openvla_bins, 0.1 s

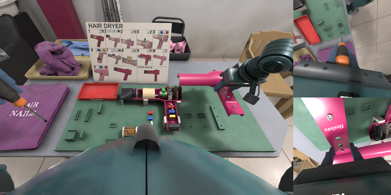R 305 -36 488, 0 29 96, -100 -1 0, 48. L -332 -10 293, 0 62 79, -50 68 -53, 29. Base. Head 0 52. Camera 507, 0 -62 -78

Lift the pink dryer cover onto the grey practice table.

142 131 133 128 128 128 88 128 128 128 128 128 128 0 128 128 128 128 128
